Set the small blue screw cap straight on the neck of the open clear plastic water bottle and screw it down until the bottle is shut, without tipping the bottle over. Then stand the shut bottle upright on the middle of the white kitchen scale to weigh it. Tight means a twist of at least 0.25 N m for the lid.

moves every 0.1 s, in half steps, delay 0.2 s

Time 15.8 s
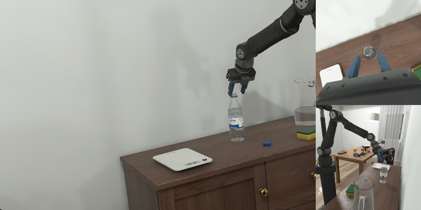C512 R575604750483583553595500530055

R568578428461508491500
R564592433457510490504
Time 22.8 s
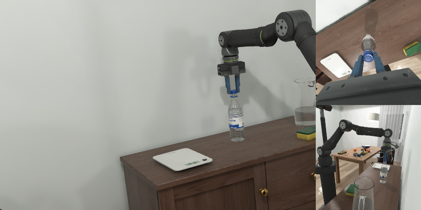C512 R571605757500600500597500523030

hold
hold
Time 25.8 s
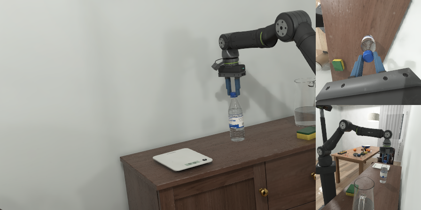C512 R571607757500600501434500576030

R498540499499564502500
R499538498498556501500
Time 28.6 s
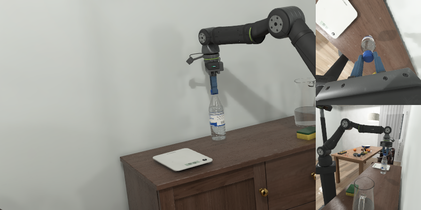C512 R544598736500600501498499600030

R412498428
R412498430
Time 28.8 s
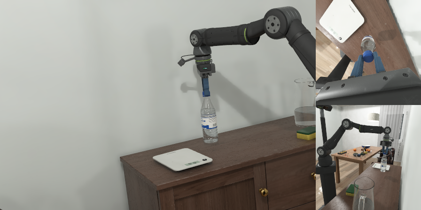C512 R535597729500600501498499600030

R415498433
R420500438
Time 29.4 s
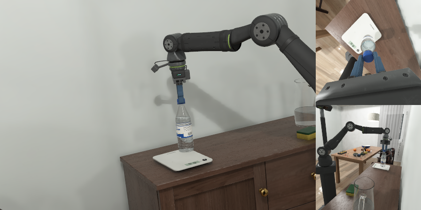C512 R507598708500600501498499600030

R490516491
R497512497
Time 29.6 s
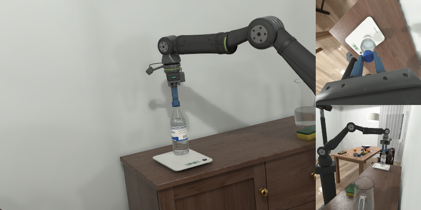C512 R505601706500600501498499600030

R500506500
R500502500
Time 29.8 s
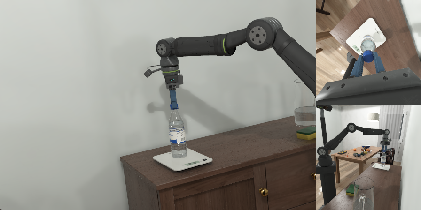C512 R504602706500600501498499600030

hold
hold
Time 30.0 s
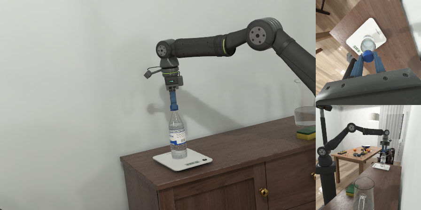C512 R504602706500600501498499600030

R500498500
hold
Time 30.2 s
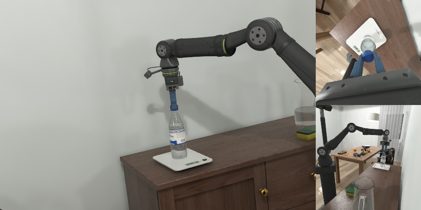C512 R504602706500600501498499600030

hold
hold
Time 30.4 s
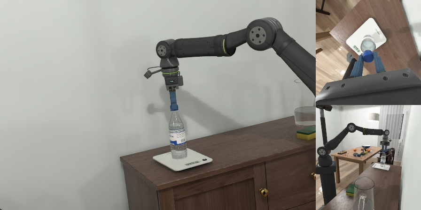C512 R504602706500600501498499600030

hold
hold
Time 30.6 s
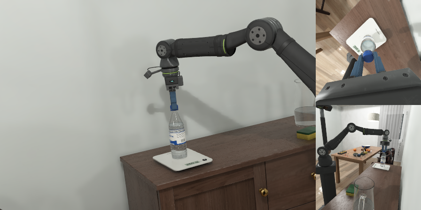C512 R504602706500600501498499600030

hold
hold
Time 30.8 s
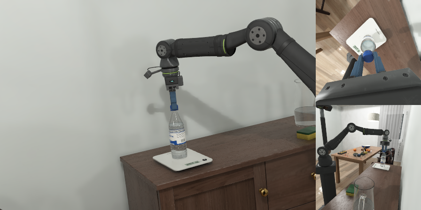C512 R504602706500600501498499600030

R500500500500500500516
hold
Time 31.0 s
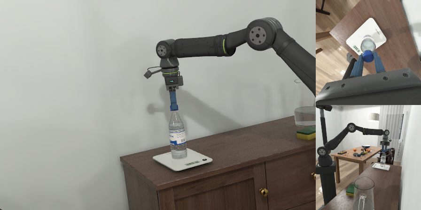C512 R504602706500600501498499600030

hold
hold
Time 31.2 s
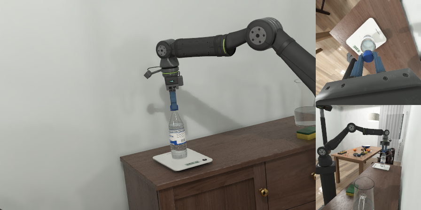C512 R504602706500600501498499600037

R500496500500500500516
R501478498
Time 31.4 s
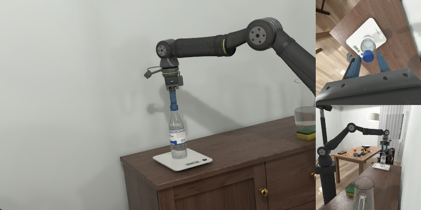C512 R504602706500600501498499600046

R499456496500500500508
R499428498
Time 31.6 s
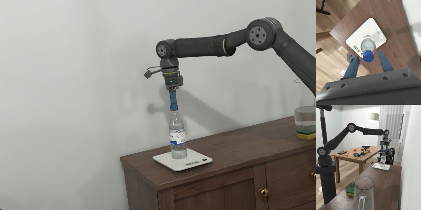C512 R504600706500600501498499600062

R500414500
R502420501
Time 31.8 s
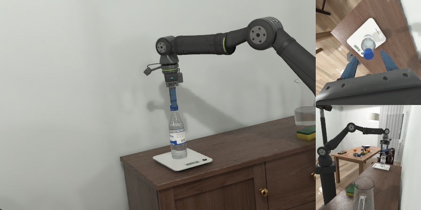C512 R504596705500600501498499600070

R500440500
R500470500
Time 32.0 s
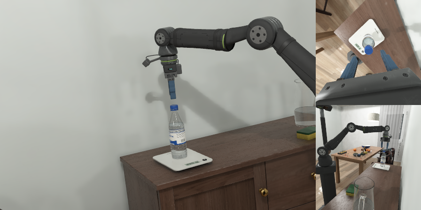C512 R504586705500600501498499600070

hold
R500500500
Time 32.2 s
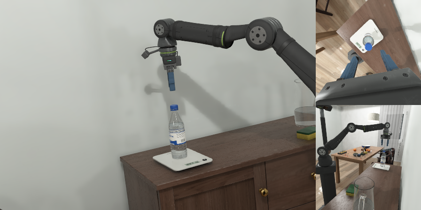C512 R504580705500600501498499600070

hold
hold
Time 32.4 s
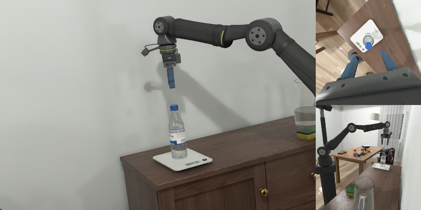C512 R504580705500600501498499600070

hold
hold
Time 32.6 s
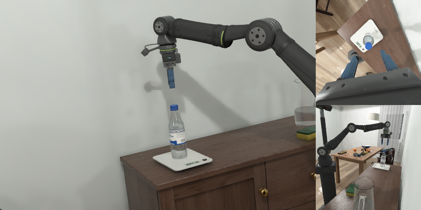C512 R504580705500600501498499600070

hold
hold
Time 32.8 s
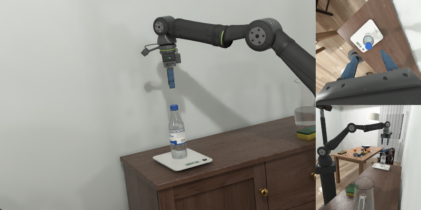C512 R504580705500600501498499600070

hold
hold
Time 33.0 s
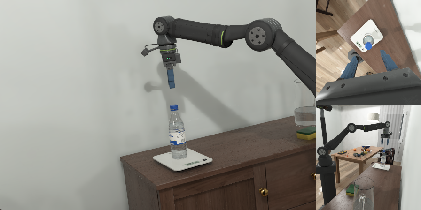C512 R504580705500600501498499600070

hold
hold
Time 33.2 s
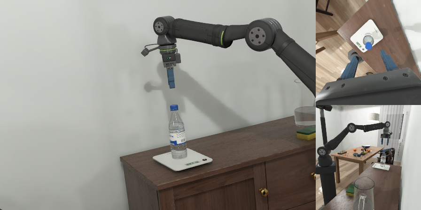C512 R504580705500600501498499600070

done
